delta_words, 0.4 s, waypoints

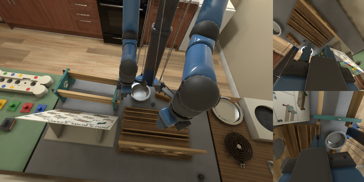R -21 620 347, -9 100 -1, -13 0 99, 6. L 143 436 135, -1 100 3, -90 1 -43, 46. Base. Camera 833, 7 86 51, 100 -8 0

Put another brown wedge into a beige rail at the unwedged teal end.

R left 35 down 17 away 1 cw 16 tipleft 1 close 6 L right 0 B500500500
